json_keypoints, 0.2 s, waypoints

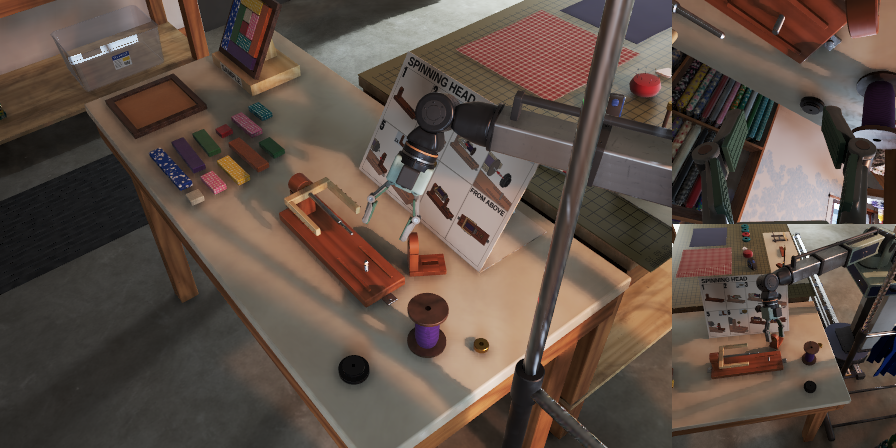R 701 493 159, -6 58 -82, -81 -51 -30, 64. Camera 8 1016 1011, 62 -37 -70, -57 -82 -7
{"arm": {"points": [707.9, 424.4, 257.0, 734.8, 514.8, 171.8, 666.9, 472.1, 146.5]}}

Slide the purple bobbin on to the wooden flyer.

{"arm": {"points": [649.3, 403.6, 246.8, 690.4, 498.4, 171.6, 608.7, 474.7, 148.7]}}
